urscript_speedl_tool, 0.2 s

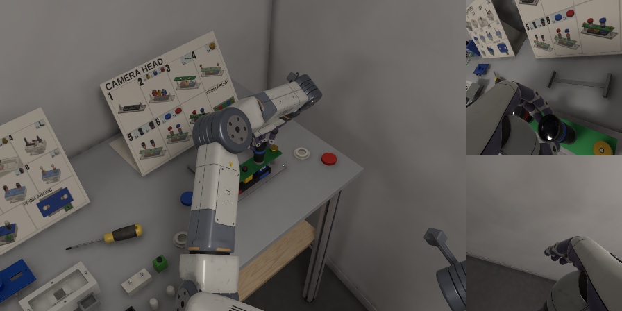R 438 823 397, 0 100 0, 95 0 30, 96, tips 15 -12 123, 21 106 124, 4 106 125, -13 107 122, -28 104 102. L 79 963 985, 0 100 -1, 100 0 0, 32, tips 15 -22 124, 24 -70 126, 6 -68 126, -10 -43 56, -22 -42 51. Base. Camera 1097, 0 72 70, 100 0 0

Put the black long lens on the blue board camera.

speedl(in_tool([0.000, 0.000, 0.000, 0.00, 0.00, 0.00]), a=5) # right
rq_move(0) # right
set_thumb([0.000, 0.000, 0.000]) # right
set_index([0.000, 0.000, 0.000]) # right
set_middle([0.000, 0.000, 0.000]) # right
set_ring([0.000, 0.000, 0.000]) # right
set_little([0.000, 0.000, 0.000]) # right
speedl(in_tool([0.005, 0.000, 0.000, 0.00, -0.01, 0.51]), a=5) # left
rq_move(210) # left
set_thumb([0.000, 0.020, 0.005]) # left
set_index([-0.001, -0.010, 0.003]) # left
set_middle([0.001, -0.014, 0.004]) # left
set_ring([0.000, 0.000, 0.000]) # left
set_little([0.000, 0.000, 0.000]) # left
set_base([0.000, 0.000, 0.00])
